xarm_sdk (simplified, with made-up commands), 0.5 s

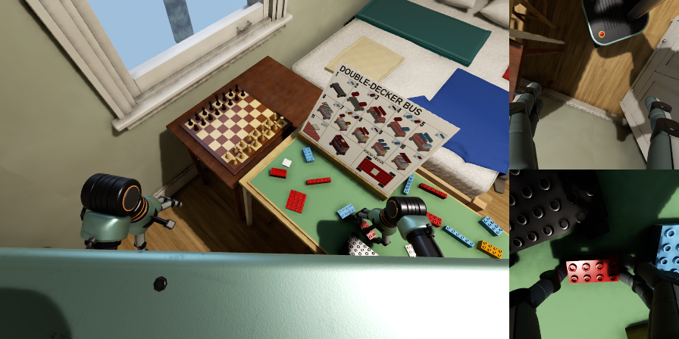R 312 -396 33, 0 0 -100, 86 51 0, 63, tips 0 -42 145, 12 39 146, -12 39 146. L 258 257 241, 0 0 -100, -93 36 0, 126, tips 0 75 145, 12 -74 147, -12 -74 147. Base. Camera 115 1 862, 46 1 -89, 2 -100 0
right.set_servo_cartesian([311.6, -396.0, 33.4, -179.9, 0.1, 120.7])
right.set_gripper_position(427)
right.move_thumb(0.0, -41.9, 145.1)
right.move_index(11.5, 38.6, 146.4)
right.move_middle(-11.5, 38.6, 146.4)
left.set_servo_cartesian([257.9, 256.7, 241.5, 179.8, 0.0, -111.2])
left.set_gripper_position(850)
left.move_thumb(0.0, 75.1, 145.5)
left.move_index(11.5, -74.0, 146.6)
left.move_middle(-11.5, -74.0, 146.6)
base.move(0.0, 0.0, 0.0)

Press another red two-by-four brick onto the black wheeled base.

right.set_servo_cartesian([311.5, -396.0, 33.4, -179.9, 0.1, 120.7])
right.set_gripper_position(288)
right.move_thumb(0.0, -6.7, 135.3)
right.move_index(11.5, 9.5, 139.4)
right.move_middle(-11.5, 9.5, 139.4)
left.set_servo_cartesian([257.8, 256.7, 241.5, 179.7, 0.0, -111.2])
base.move(0.1, 0.0, 0.0)
